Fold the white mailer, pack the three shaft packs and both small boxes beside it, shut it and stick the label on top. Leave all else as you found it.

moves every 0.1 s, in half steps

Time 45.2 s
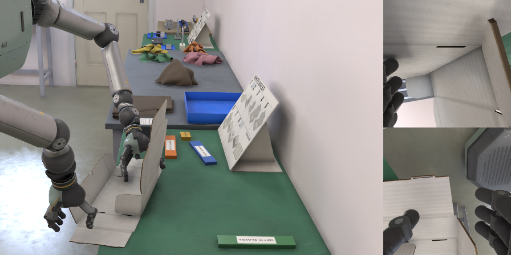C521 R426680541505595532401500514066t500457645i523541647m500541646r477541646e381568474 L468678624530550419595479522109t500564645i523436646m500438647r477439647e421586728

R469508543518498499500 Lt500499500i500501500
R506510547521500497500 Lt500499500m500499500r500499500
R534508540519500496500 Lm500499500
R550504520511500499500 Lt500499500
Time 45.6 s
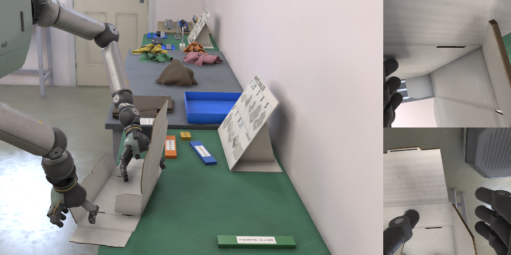C521 R429681550506589544401500514066t500457645i523541647m500541646r477541646e381571475 L468678624530550419595479522111t500565645i523436646m500437647r477437647e421586728

R560500505504500500500
R560498505504500500500e541502520
R560498517508500498500e542504522
R553500530510502497500r500498500 Lt500499501
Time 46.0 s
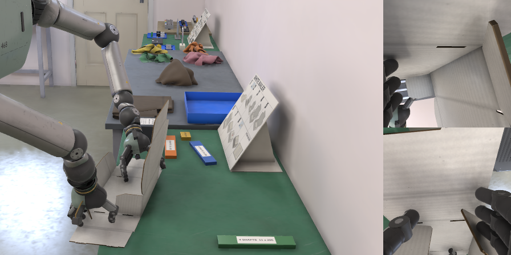C521 R443682552507587549401500514066t500457645i523541647m500541646r477543646e389572479 L468678624530550419595480522111t500566644i523436646m500437647r477437647e421586728

R543502540511502499500
R533502550509500500500r500497500
R521500557
R507500562502500499500r500497501 Lt500496501
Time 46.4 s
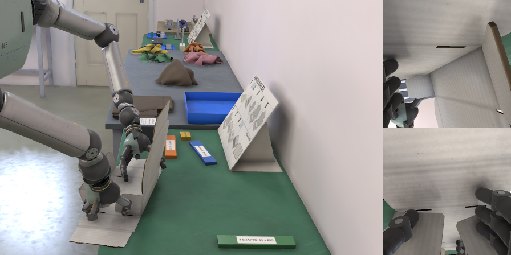C521 R449682563507585553401499514066t500457645i523541647m500541646r477542646e396576484 L468678624530550419595480522112t500567645i523436646m500437647r477437647e421586728

R494500563 Lt500495501i500502501m500501500r500501500
R481500561
R471498555
R467498544
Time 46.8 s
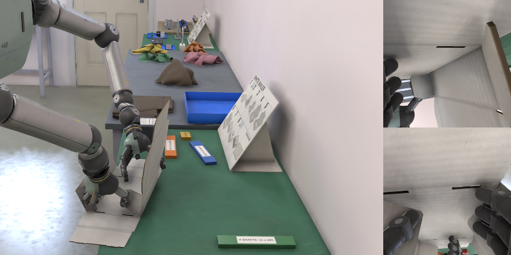C521 R445682576507584553401500514066t500457645i523541647m500541646r477539647e399579488 L468678624530550419595480522110t500565645i523436646m500437647r477438647e421586728

R471500530t500501500r500501500
R483500514502500499500r500502500 Lt500497501
R493500504
Li500502501
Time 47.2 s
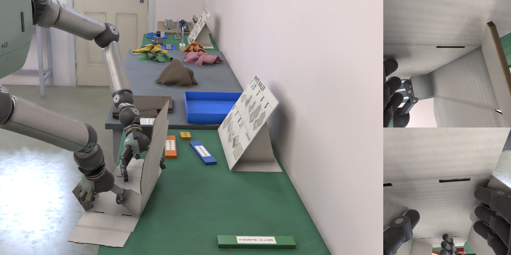C521 R442682579507584554401500514065t500458645i523540647m500541646r477540647e399580488 L468678624530550419595480522110t500565645i523435646m500437647r477438647e421586728

Lt500498501m500499500
Ri500502499 Lr500499500
R502496495
R511484482
R516468468500502500500t500499500i500501500e494472485 Lt500496500m500501500r500501500
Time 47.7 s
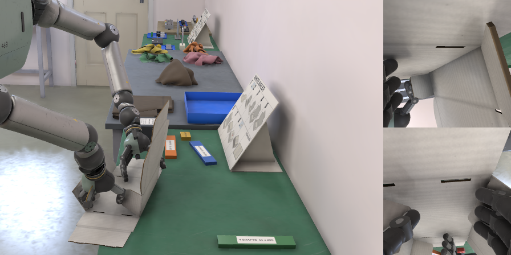C521 R443681577507584554401500514065t500458645i523541646m500541646r477540647e399579487 L468678624530550419595480522111t500566645i523435646m500437647r477437647e421586728

R509444454498504501500r500501499e483458473 Lt500495501i500503501
R496426445497512506500e468452463 Lt500495501
R490422432495528516500e460450461
R490436432494538522500i500499500r500501500 Lt500497501
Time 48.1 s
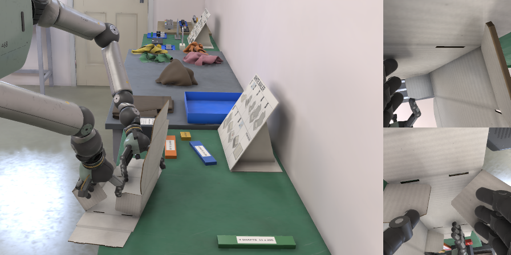C521 R444667565508586551403494525065t500458645i523542646m500541646r477541646e392569480 L468678624530550419595480522109t500564645i523435646m500438647r477438647e421586728

R494464460494524515500
Lt500498500
Li500502500
R501500502500500500500 Lt500499500m500499500r500499500
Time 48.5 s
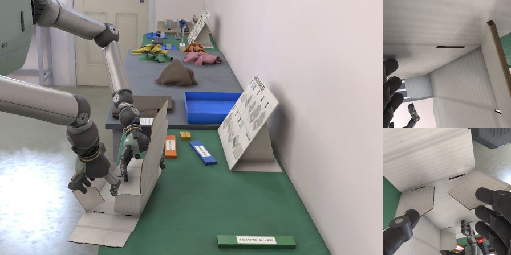C521 R443663560508587548407489535066t500457645i523541646m500541646r477541646e389566477 L468678624530550419595480522109t500564645i523436646m500438647r477438647e421586728

Li500501500
hold
hold
L496510505t500499501
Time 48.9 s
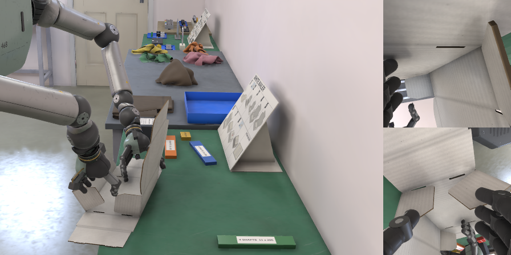C521 R443663559508587548407489535066t500457645i523541646m500541646r477541646e389566477 L468678624530550419595479522110t500565645i523435646m500437647r477437647e421586728

R501500502
hold
hold
Lt500496501i500502501m500501500r500501500
R497498499i500501500 Lt500495501i500503501
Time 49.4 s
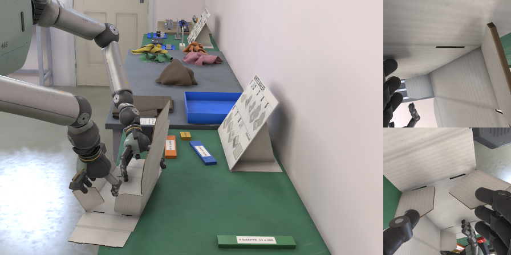C521 R443663560508587548407489535066t500457645i523541646m500541646r477541646e389567478 L468678624530550419595479522112t500566645i523435646m500437647r477437647e421586728

R494484473498522513500t500496500i500504500m500504500r500504500
R488468438497552531500t500492500i500507500m500508500r500507500
R486472425505566541500t500489500i500510500m500511500r500510500
R485490433516566546500t500488500i500512500m500512500r500512500
